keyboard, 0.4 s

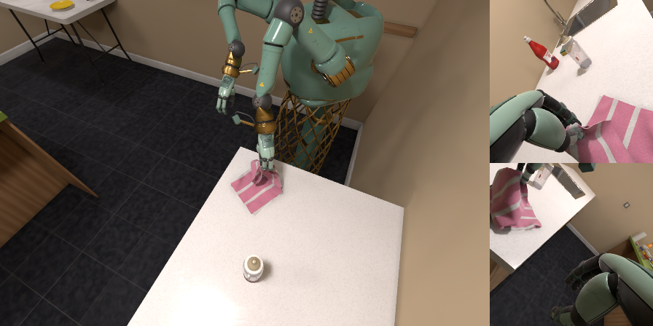R -66 581 662, 0 100 0, -51 0 -86, 36, tips 13 15 104, 18 64 105, 3 64 105. L 57 597 408, -3 100 -1, -27 0 96, 0, tips 14 -36 103, 17 -50 105, 3 -46 104. Camera 714, 0 82 57, 100 0 0

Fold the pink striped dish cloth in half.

L> d35 r3 w14 q6
